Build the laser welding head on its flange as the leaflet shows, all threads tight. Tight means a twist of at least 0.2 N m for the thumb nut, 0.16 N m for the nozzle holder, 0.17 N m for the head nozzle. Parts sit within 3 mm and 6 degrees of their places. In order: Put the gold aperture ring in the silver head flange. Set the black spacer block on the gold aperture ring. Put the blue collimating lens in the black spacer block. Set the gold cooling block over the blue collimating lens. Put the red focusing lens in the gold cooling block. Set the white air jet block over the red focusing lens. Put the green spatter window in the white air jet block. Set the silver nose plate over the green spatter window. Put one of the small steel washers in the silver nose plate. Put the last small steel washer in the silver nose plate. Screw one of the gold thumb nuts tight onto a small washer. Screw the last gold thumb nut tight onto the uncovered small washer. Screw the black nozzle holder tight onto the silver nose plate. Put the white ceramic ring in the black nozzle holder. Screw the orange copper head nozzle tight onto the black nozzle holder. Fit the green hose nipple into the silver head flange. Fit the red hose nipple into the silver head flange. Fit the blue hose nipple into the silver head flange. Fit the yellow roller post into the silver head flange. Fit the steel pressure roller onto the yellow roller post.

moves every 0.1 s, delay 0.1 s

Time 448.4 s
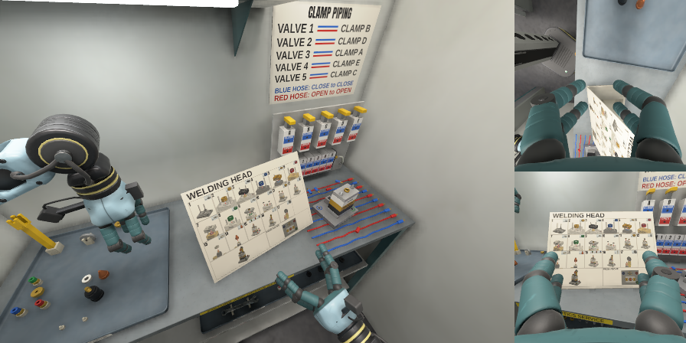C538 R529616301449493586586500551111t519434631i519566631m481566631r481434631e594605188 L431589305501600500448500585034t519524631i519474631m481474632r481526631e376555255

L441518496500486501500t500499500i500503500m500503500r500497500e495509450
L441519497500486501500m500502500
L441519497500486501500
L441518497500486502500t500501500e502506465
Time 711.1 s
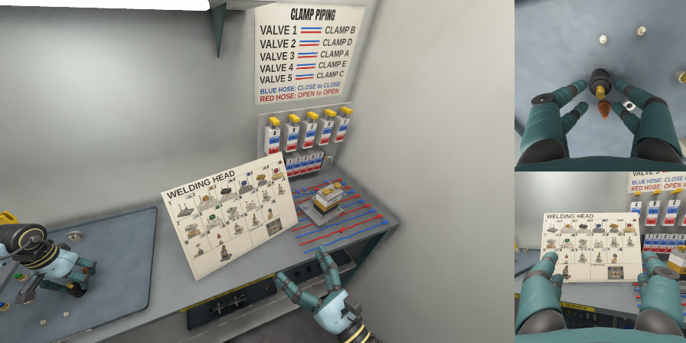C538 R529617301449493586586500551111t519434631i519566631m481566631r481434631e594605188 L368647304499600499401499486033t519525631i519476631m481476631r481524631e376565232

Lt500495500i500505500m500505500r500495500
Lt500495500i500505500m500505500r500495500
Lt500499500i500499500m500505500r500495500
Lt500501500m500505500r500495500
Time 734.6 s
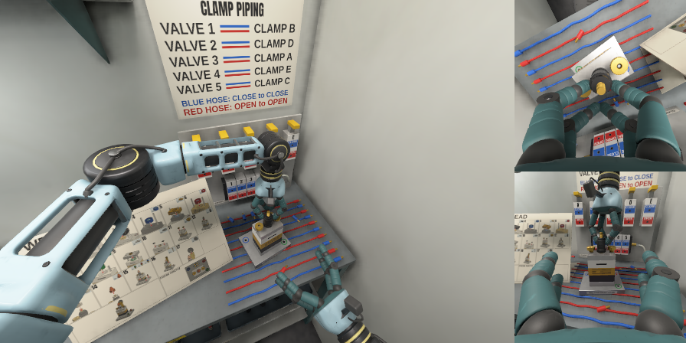C538 R529617301449493586586500551111t519434631i519566631m481566631r481434631e593605187 L510613341498600491400499507023t519520631i519481631m481494630r481506630e442552310

hold
L500499499
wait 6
L500500498500501500500
L500500498500504500500
L502500498500509500500
L503500498500516500500
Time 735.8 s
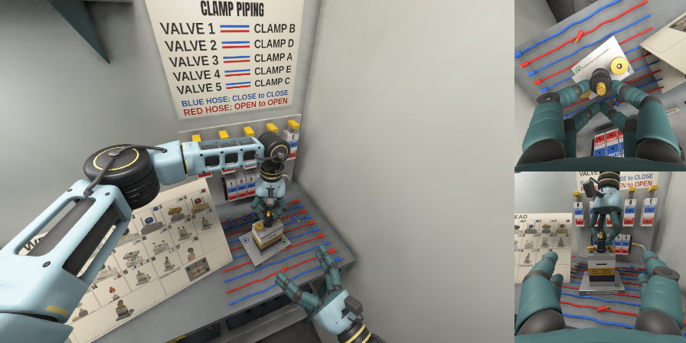C538 R529617301449493586586500551111t519434631i519566631m481566631r481434631e593605187 L510613341498600491401499512023t519520631i519481631m481494630r481506630e443552310

L504500498500522500500
L505500497500529500500
L506500496500535500500
L506500495500539500500
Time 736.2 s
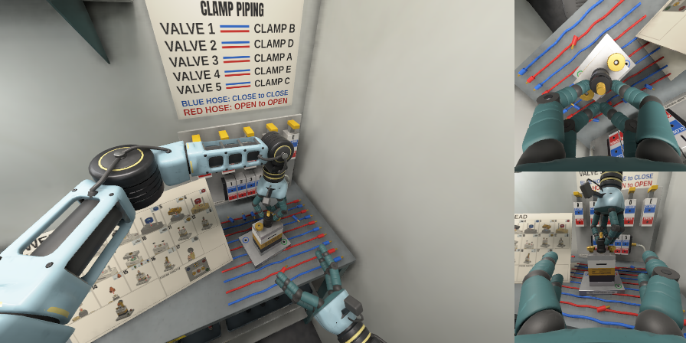C538 R529617301449493586586500551111t519434631i519566631m481566631r481434631e593605187 L512613340495600492409499542023t519520631i519481631m481494630r481506630e445553310

L506499494500541500500
L506499493500542500500
L505499492500542500500
L505499492500542500500
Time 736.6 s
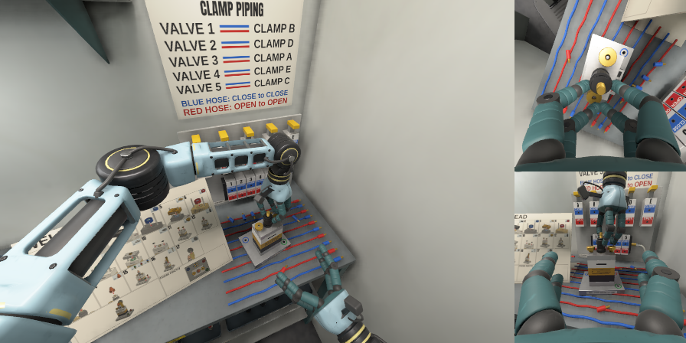C538 R529617301449493586586500551111t519434631i519566631m481566631r481434631e593605187 L514613339492600495437499577023t519520631i519481631m481494630r481506630e447553310

L504499491500542500500
L503500491500542500500
L502500490500541500500
L501499490500541500500
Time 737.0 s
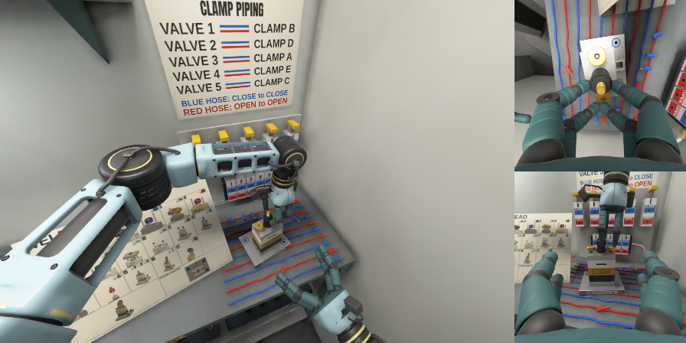C538 R529617301449493586586500551111t519434631i519566631m481566631r481434631e593605187 L515613336491600499477499597023t519520631i519481631m481494630r481506630e448553310

L500499490500541500500
L499499490500542500500
L497500490500542500500
L496500491500542500500
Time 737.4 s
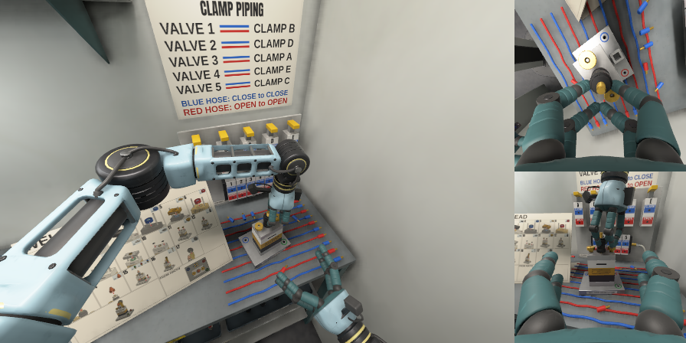C538 R529617301449493586586500551111t519434631i519566631m481566631r481434631e593605187 L515613334491600503517499599023t519520631i519481631m481494630r481506630e447552310

L495500491500541500500
L495500492500541500500
L494500492500542500500
L493500493500542500500
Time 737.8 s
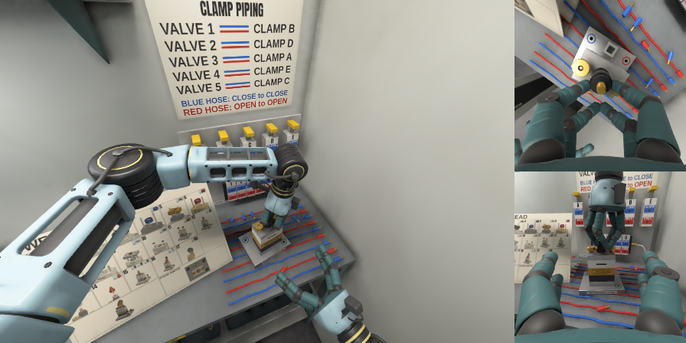C538 R529617301449493586586500551111t519434631i519566631m481566631r481434631e593605187 L514613331493600507558498581023t519520631i519481631m481494630r481506630e443552310

L492499494500542500500
L492499495499541500500
L492499495499541500500
L491500496500542500500
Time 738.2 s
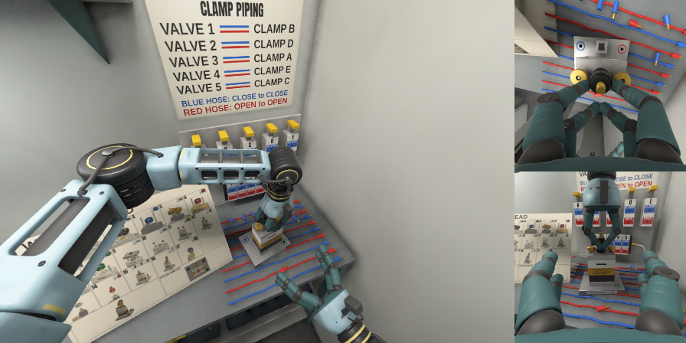C538 R529617301449493586586500551111t519434631i519566631m481566631r481434631e593605187 L512613330497600509590499543023t519520631i519481631m481494630r481506630e439552310

L490499497500542500500
L490499498500542500500
L491499499500542500500
L491499500500542500500
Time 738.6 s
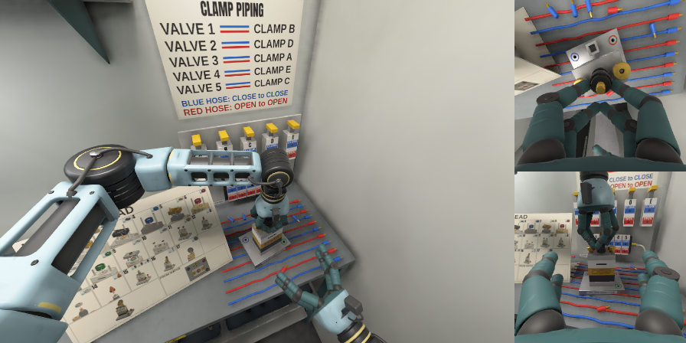C538 R529617301449493586586500551111t519434631i519566631m481566631r481434631e593605188 L509613329501600509600499499023t519520631i519480631m481494630r481506630e434552309

L491499501500542500500
L491499502500541500500e488498498
L492499503500541500500
L492499504500542500500
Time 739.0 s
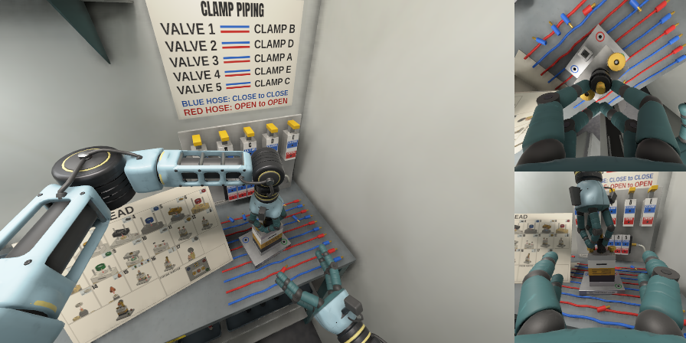C538 R529617301449493586586500551111t519434631i519566631m481566631r481434631e593605188 L507614329505600508592499460023t519520631i519480631m481494630r481506630e430553309

L493500505500542500500
L493499506500542500500
L494499507500542500500
L495499508500542500500
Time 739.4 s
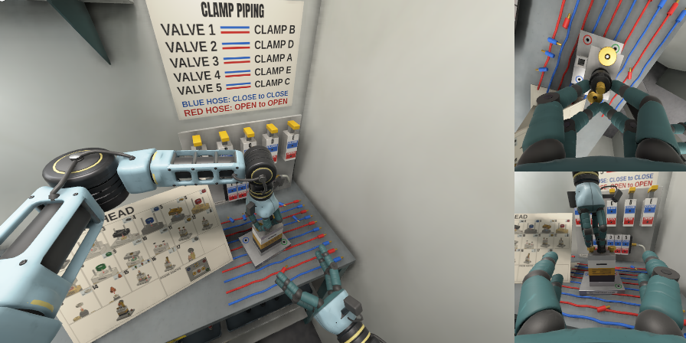C538 R529617301449493586586500551111t519434631i519566631m481566631r481434631e594605188 L505614331507600505565499424023t519520631i519480631m481494630r481506630e428553308

L496499508500541500500
L497499508500541500500
L498499508500541500500
L499499508500542500500
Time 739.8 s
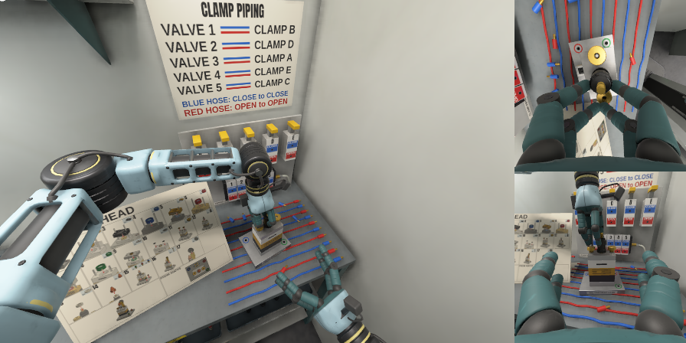C538 R529617301449493586586500551111t519434631i519566631m481566631r481434631e594605188 L503614334509600501525499403023t519520631i519481631m481494630r481506630e427555308

L500499508500542500500
L501499508500542500500
L502499507500542499500
L503499507500542499500
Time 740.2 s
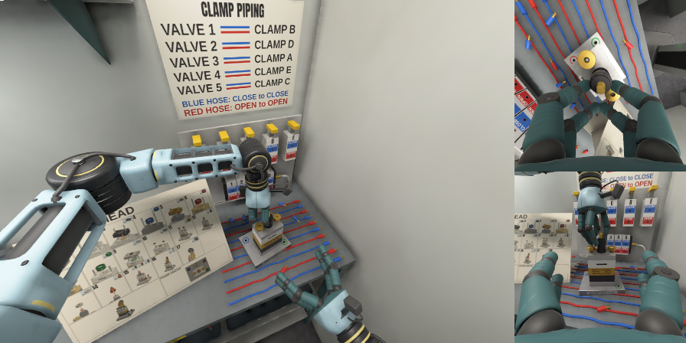C538 R529617301449493586586500551111t519434631i519566631m481566631r481434631e593605187 L503614336508600496475498403023t519520631i519481631m481494630r481506630e429555308

L504499506500541499500
L504499506500537500500
L504499505500533500500
L504499503501526500500
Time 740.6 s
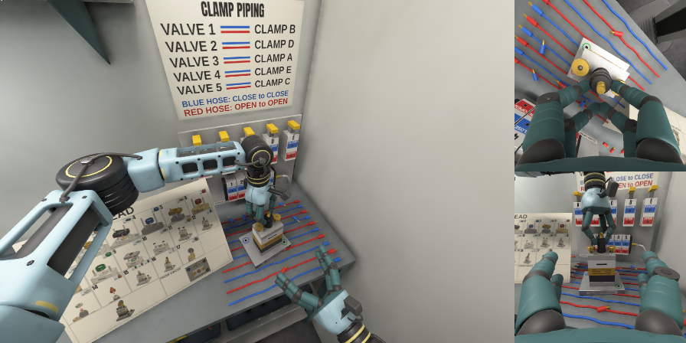C538 R529617301449493586586500551111t519434631i519566631m481566631r481434631e593605187 L504614338506600493442498418023t519520631i519481631m481494630r481506630e432556309

L503499502501520500500
hold
L501499500500506500500
hold
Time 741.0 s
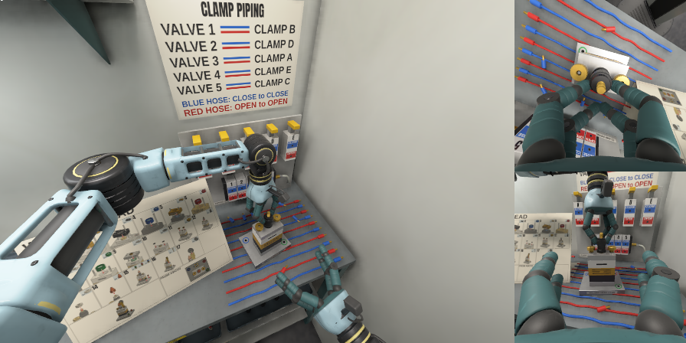C538 R529617301449493586586500551111t519434631i519566631m481566631r481434631e593605187 L505614339505600493429499430023t519520631i519481631m481494630r481506630e433556309

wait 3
Lt500496499i499505498m500504498r500496498
Lt500499500i500499500m500499500r500499500
Lt500502500i500498500m500498500r500502500
Lt500504500i500496500m500496500r500504500
L500500499t500511500i500490500m500484500r500516500
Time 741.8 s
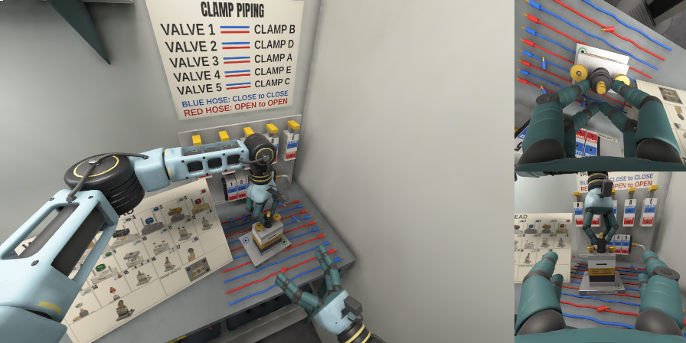C538 R529617301449493586586500551111t519434631i519566631m481566631r481434631e593605187 L505613339505600493429499430028t519523631i519479631m481491630r481508631e433556309

Lt500511499m500482500r500520500
Lt500505500i500496500m500484500
Lt500498500m500491500r500510500
hold
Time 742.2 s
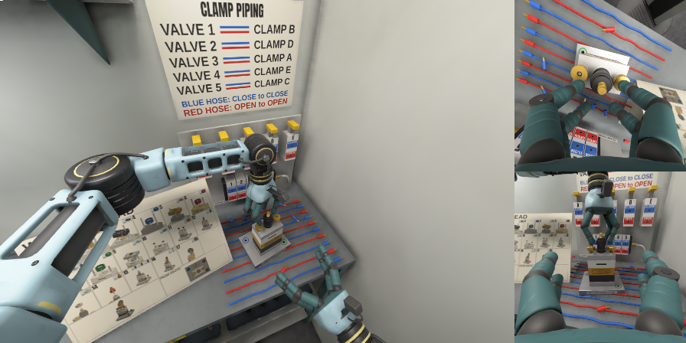C538 R529617301449493586586500551111t519434631i519566631m481566631r481434631e593605187 L505614339505600493429499430044t519531631i519471631m481475631r481525631e433557309

L500498499t500497500
L499497498500496500500
L499497497500489501500
L497498496499479502500
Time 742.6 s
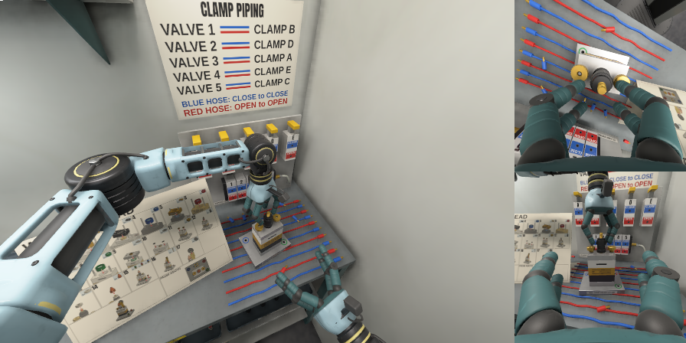C538 R529617301449493586586500551111t519434631i519566631m481566631r481434631e593605187 L505613339505600493430499429040t519528631i519472631m481473631r481527631e433556309

L496499494499468502500
L496499492498456503500e495494499
L496499489498444504500
L497499488497435504500
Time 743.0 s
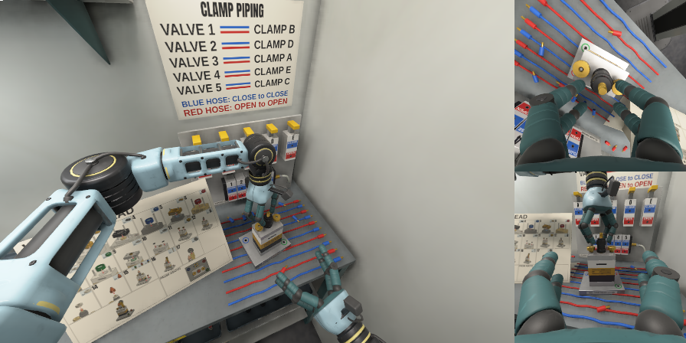C538 R529617301449493586586500551111t519434631i519566631m481566631r481434631e593605187 L504613338505600493459496409040t519528631i519472631m481473631r481528631e432555309

L499498487497430504500
L502498487497428504500
L504498487498427504500
L506499488498427504500
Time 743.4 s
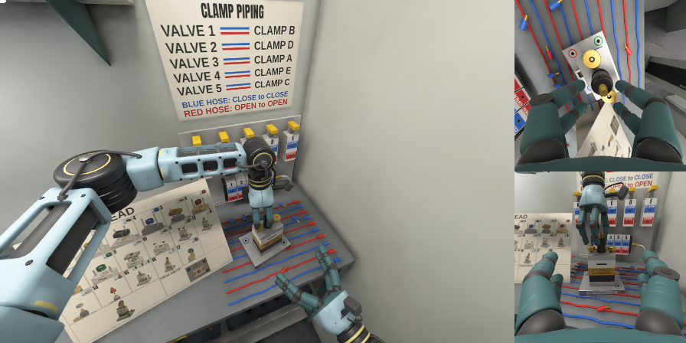C538 R529618301449493586586500551111t519434631i519566631m481566631r481434631e593605187 L504613334505600494532493405040t519528631i519472631m481473631r481528631e431554309

L508499490498427504500e507493501
Re500504500 L509499491498427504500
L510498493498427504500e511492501
L511498496498427503500
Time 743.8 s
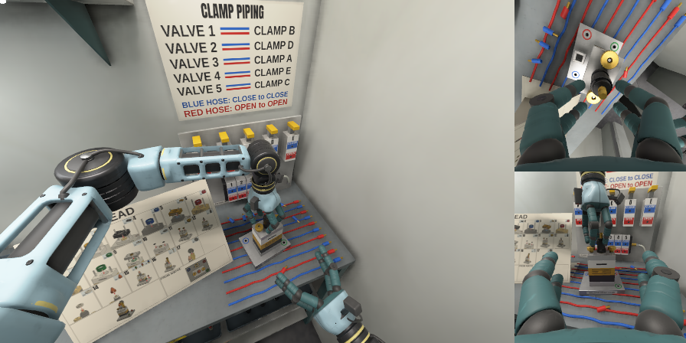C538 R529617301449493586586500551111t519434631i519566631m481566631r481434631e593605187 L507613331505600496590494456040t519528631i519472631m481473631r481528631e433553309

L511498498498427503500
L511499501499427503500
L511500502499427503500
L510500504499428503500
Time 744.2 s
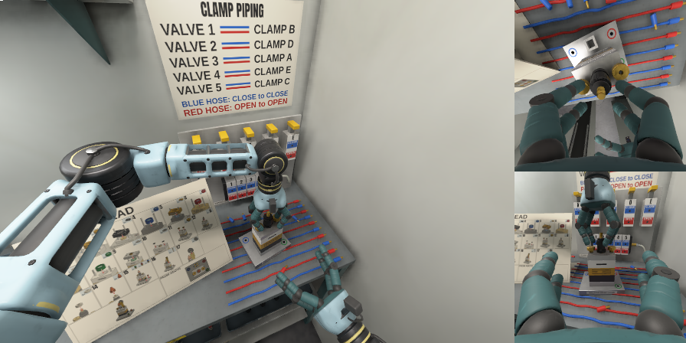C538 R529617301449493586586500551111t519434631i519566631m481566631r481434631e593605187 L511612331504600497594498533040t519528631i519472631m481473631r481528631e437551309

L509499506499428503500
L507499508499427502500e512494500
L505499509500427502500
L502499510500427502500
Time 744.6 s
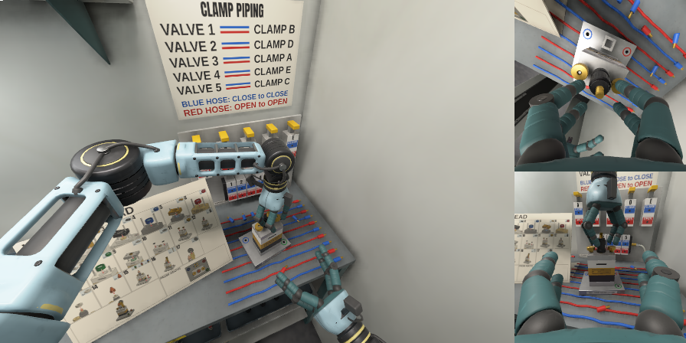C538 R529617301449493586586500551111t519434631i519566631m481566631r481434631e593605187 L514612333502600498544501590040t519528631i519472631m481473631r481528631e441549310

L500500510500427502500
L497500511500427502500
L495501510500427502500
L493501509500427502500
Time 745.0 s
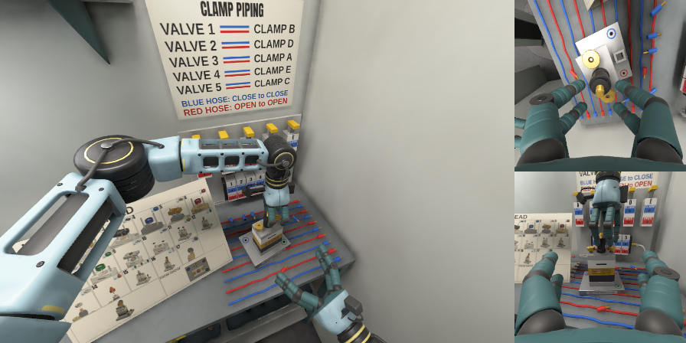C538 R529617301449493586586500551111t519434631i519566631m481566631r481434631e593605187 L514612337500600499467501594040t519528631i519472631m481473631r481528631e442548309

L492501507501427501500
L491501505501431501500
L490501503501438501500
L491500502500449501500e496493499
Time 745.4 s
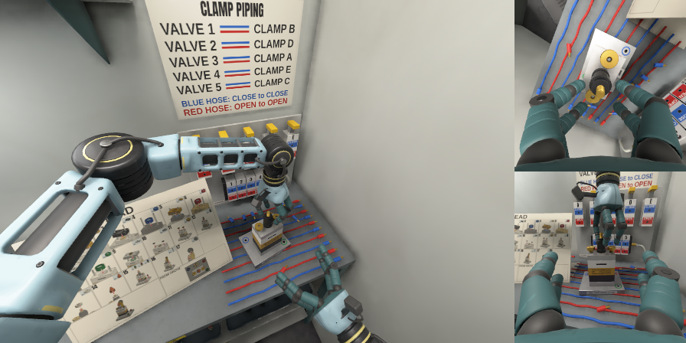C538 R529617301449493586586500551111t519434631i519566631m481566631r481434631e593605187 L511613340499600500407499537040t519528631i519472631m481473631r481528631e441546309

L493500501500460500500
L495500500500472500500
hold
hold
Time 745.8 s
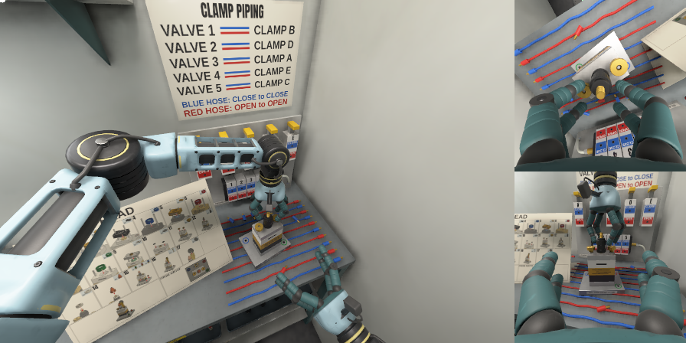C538 R529618301449493586586500551111t519434631i519566631m481566631r481434631e593605187 L509614340499600499400499502040t519528631i519472631m481473631r481528631e440546309

hold
hold
hold
L499500500
Lt500495500i500505500m500504500r500496500
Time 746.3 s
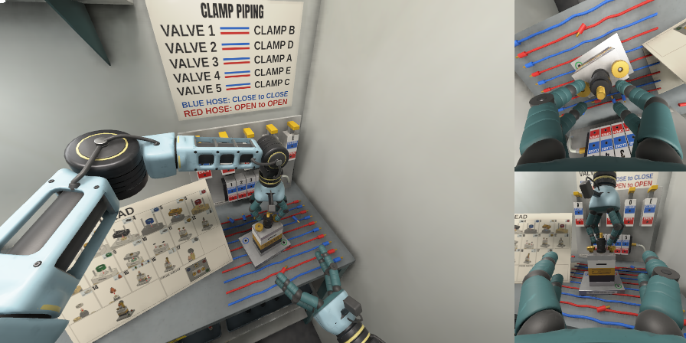C538 R529618301449493586586500551111t519434631i519566631m481566631r481434631e593605187 L509614340499600499400499500040t519528631i519472631m481473631r481528631e440546309

hold
Lt500495500m500504500r500496500
Lt500495500i500505500m500504500r500496500
Lt500495500i500505500m500504500r500496500
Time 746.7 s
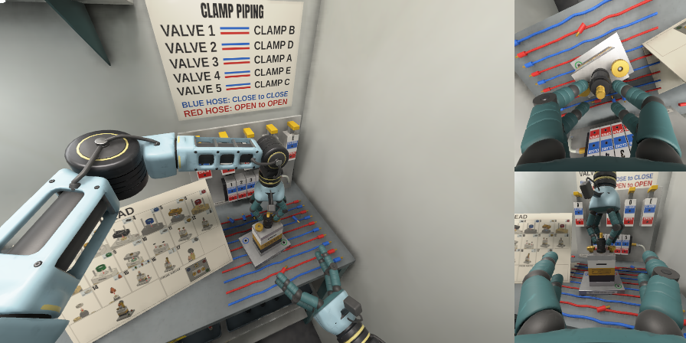C538 R529618301449493586586500551111t519434631i519566631m481566631r481434631e593605187 L509614340499600499400499500029t519522631i519477631m481477631r481523631e440546309

Lt500500501m500504500r500496500
Lt500501500i500499500m500504500r500496500
Lm500504501r500496501
Lm500504500r500496500
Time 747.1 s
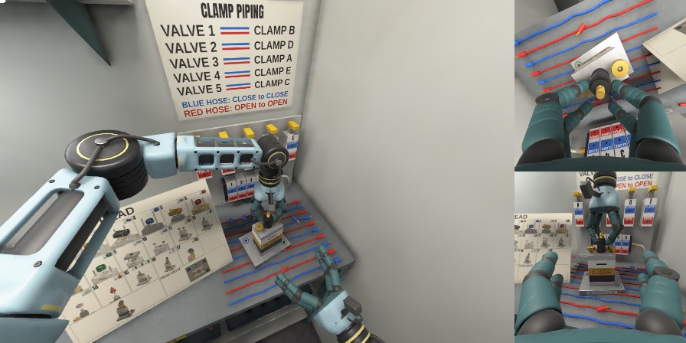C538 R529618301449493586586500551111t519434631i519566631m481566631r481434631e593605187 L509614340499600499400499500028t519522631i519478631m481481631r481519631e440546309

Lm500504500r500495500
Lm500505500r500495500
Lm500505500r500495500
Lm500505500r500495500
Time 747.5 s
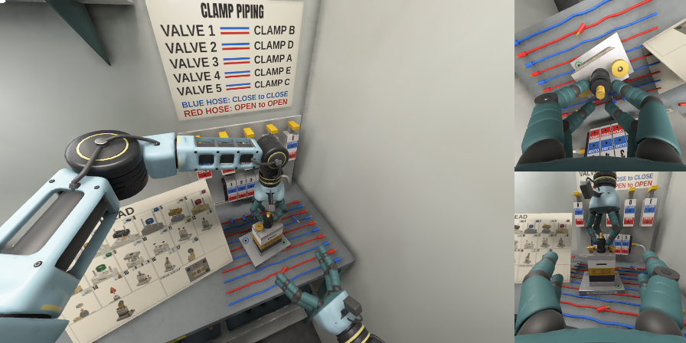C538 R529618301449493586586500551111t519434631i519566631m481566631r481434631e593605187 L509614340499600499400499500029t519522631i519477631m481487631r481513631e440546309

Lm500505500r500495500
Lm500505500r500495500
Lm500505500r500495500
Lm500505500r500495500
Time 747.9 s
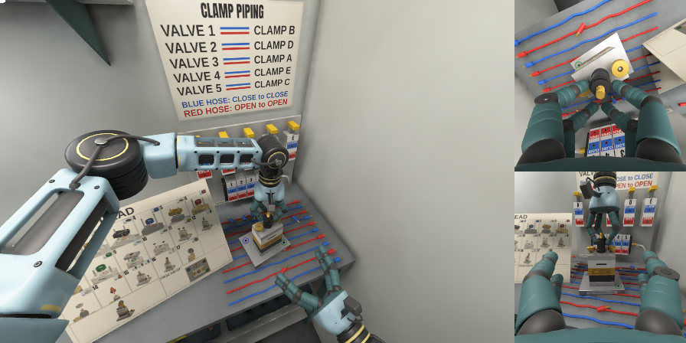C538 R529618301449493586586500551111t519434631i519566631m481566631r481434631e593605187 L509614340499600499400499500029t519522631i519477631m481492631r481507631e440546309

Lt500497499i500504499m500503499r500497499
Lt500492498i500511498m500509496r500491496
Lt500488496i500516495m500514492r500486492
Li500516495m500515492r500485492
Lt500489496i500516494r500485492
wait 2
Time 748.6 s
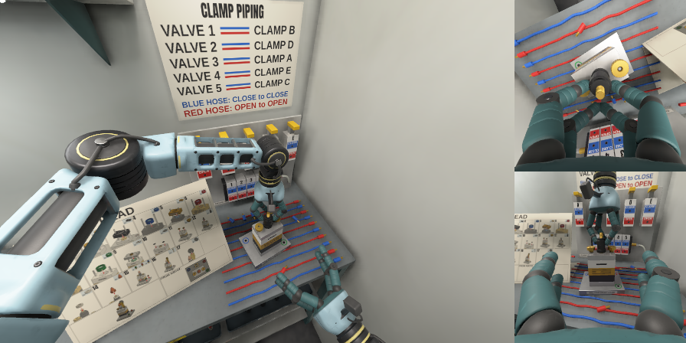C538 R529618301449493586586500551111t519434631i519566631m481566631r481434631e593605187 L509614340499600499400499500024t519520630i519480631m481494630r481505630e440546309

L500499499500504500500
L501499499500509500500
L502499499500516500500
L504498499501523500500
L505498498501530500500
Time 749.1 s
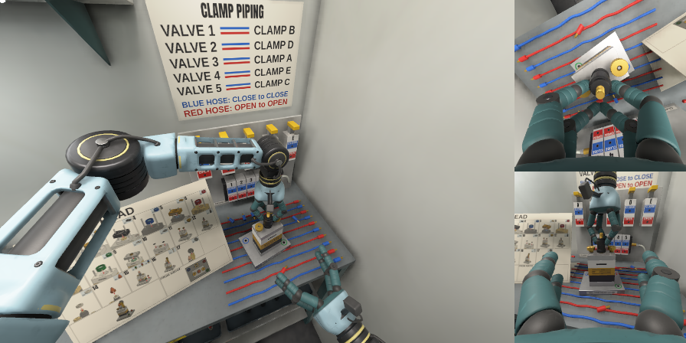C538 R529618301449493586586500551111t519434631i519566631m481566631r481434631e593605187 L510614340499600499401499514024t519520630i519480631m481494630r481505630e441546309

L506499497500536500500
L506499497500540500500
L506499496500542500500
L506499495500542500500
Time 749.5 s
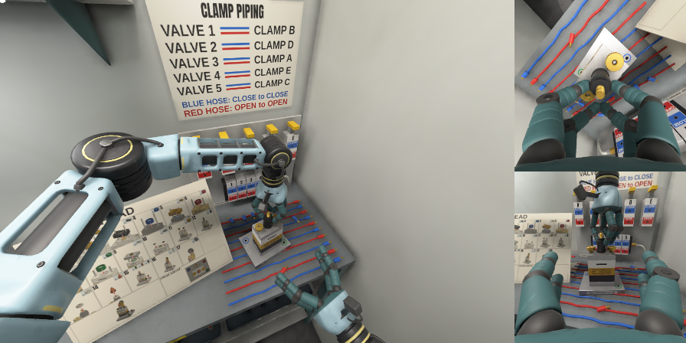C538 R529618301449493586586500551111t519434631i519566631m481566631r481434631e593605187 L511614340499600500412499547024t519520630i519480631m481494630r481505630e442547309

L505499494500542500500
L505499494500542500500
L504499493500543500500
L503499493500543500500
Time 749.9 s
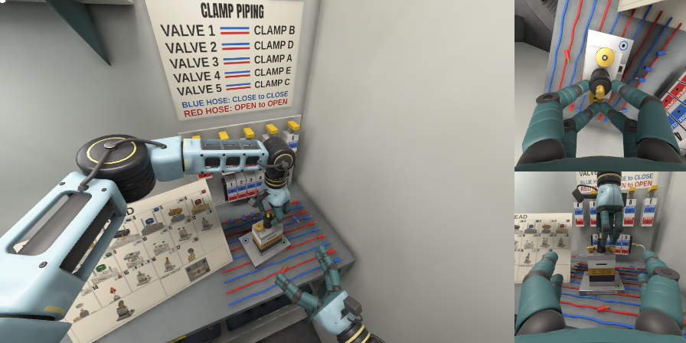C538 R529618301449493586586500551111t519434631i519566631m481566631r481434631e593605187 L513614338499600500441499581024t519520630i519480631m481494630r481505630e443548309

L503500492500543500500
L502500492500543500500
L501500492500543500500
L499500492500543500500
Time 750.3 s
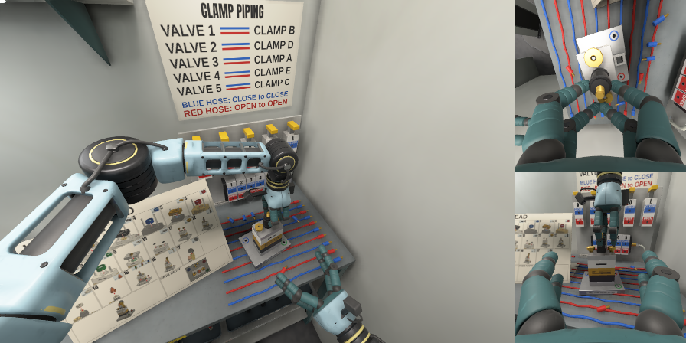C538 R529618301449493586586500551111t519434631i519566631m481566631r481434631e593605187 L514614336499600501484499599024t519520630i519480631m481494630r481505630e443549310

L499499492500542500500
L498499493500542500500
L497499493500542500500
L496499493500543500500
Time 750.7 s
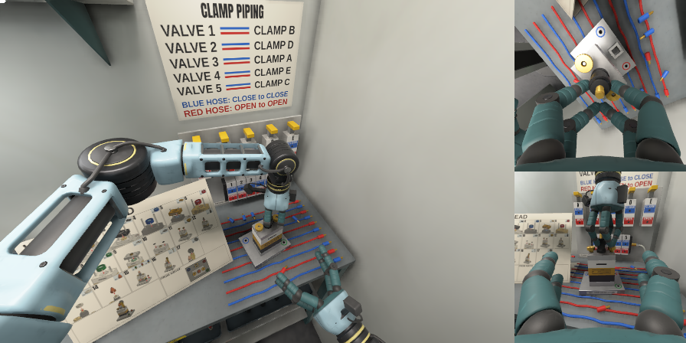C538 R529618301449493586586500551111t519434631i519566631m481566631r481434631e593605187 L514614334500600501529499596024t519519630i519479631m481494630r481505630e442550310

L495499493500543500500
L495499494500543500500
L494499494500543500500
L493499495500543500500
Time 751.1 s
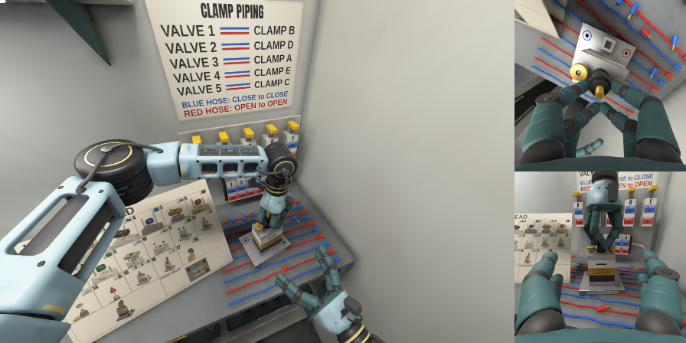C538 R529618301449493586586500551111t519434631i519566631m481566631r481434631e593605187 L513614332500600501569499572024t519519630i519479631m481494630r481505630e440550310

L492499496500543500500
L492499496500542500500
L492499497500542500500
L492499498500542500500
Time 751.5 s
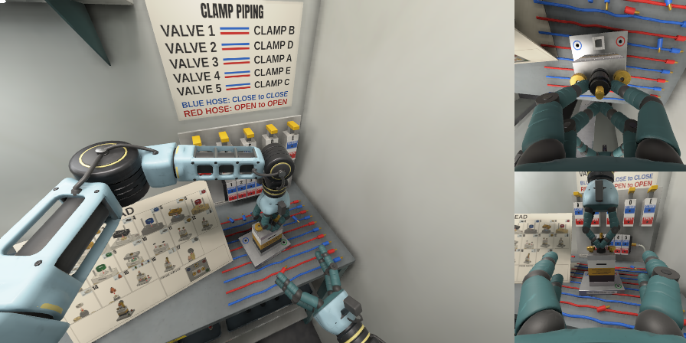C538 R529618301449493586586500551111t519434631i519566631m481566631r481434631e593605188 L511614330500600501594500534024t519519630i519480631m481494630r481505630e437551310

L492500499500543500500
L492500500500543500500t500491498i500518494
L492500501500543500500
L492500502500543500500e494499499
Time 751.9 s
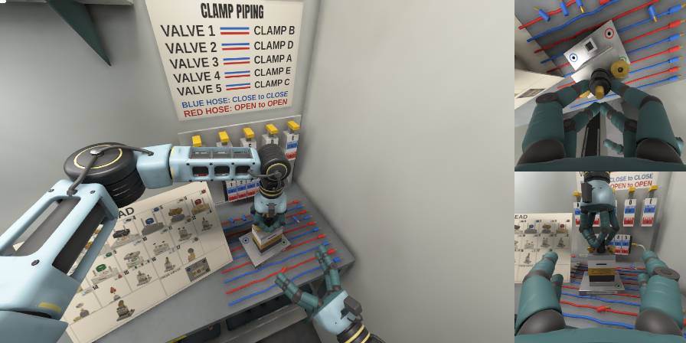C538 R529618301449493586586500551111t519434631i519566631m481566631r481434631e593605188 L509614330500600500599500488024t518520630i519480631m481494630r481505630e435552310

L493500503500543500500
L494500503500542500500
L494500504500542500500
L494500505500542500500
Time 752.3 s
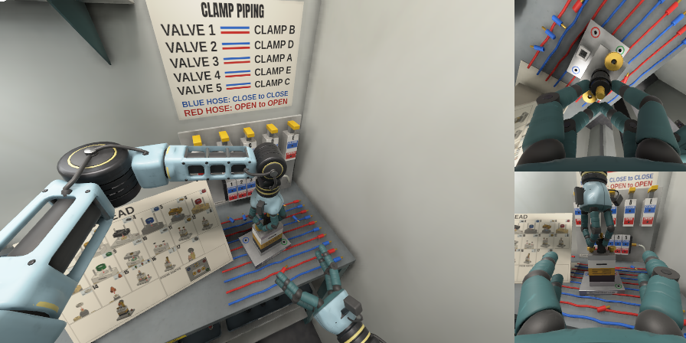C538 R529617301449493586586500551111t519434631i519566631m481566631r481434631e593605188 L507614331500600500584500445024t518520631i519480631m481494630r481505630e434551309

L495500506500543500500
L495500506500543500500
L496500506500543500500
L497500506500543500500
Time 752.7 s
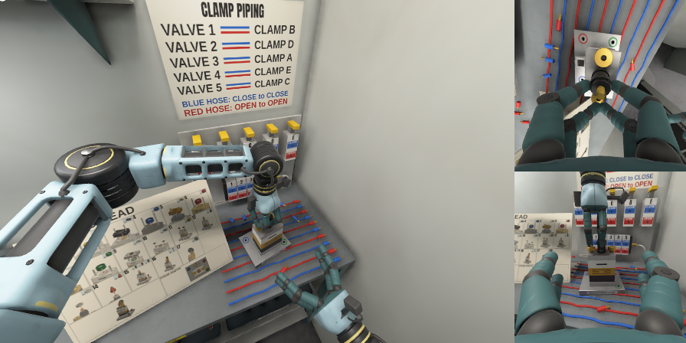C538 R529617301449493586586500551111t519434631i519566631m481566631r481434631e593605188 L505614333501600500550499414024t518520631i519481631m481494630r481505630e433552309

L498501506500542500500
L499501506500542500500
L500500507500542500500
L501500507500543500500
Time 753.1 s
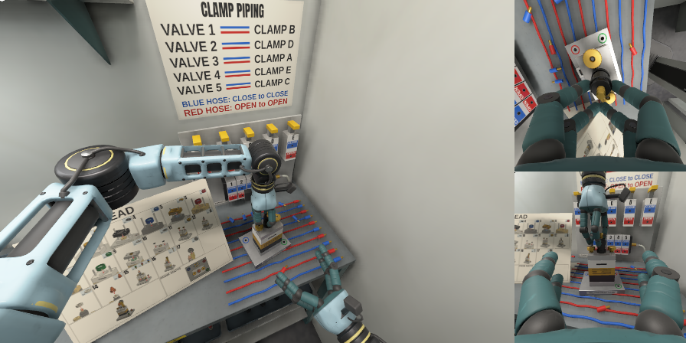C538 R529617301449493586586500551111t519434631i519566631m481566631r481434631e593605188 L504614335500600499501499400024t518521631i519481631m481494630r481505630e433553309

L501500507500543500500
L502500506500543500500
L503500506500542500500
L503500505500538500500
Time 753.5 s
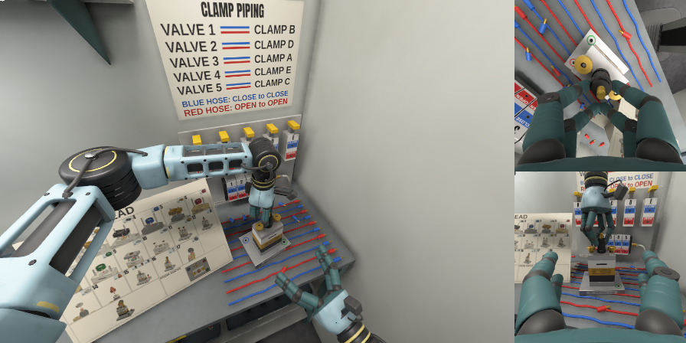C538 R529617301449493586586500551111t519434631i519566631m481566631r481434631e593605187 L504614337500600499461499408024t518521631i519481631m481494630r481505630e434553309

L503500504501533500500
L503500502501527500500
L502500501501520500500
L501500501500513500500
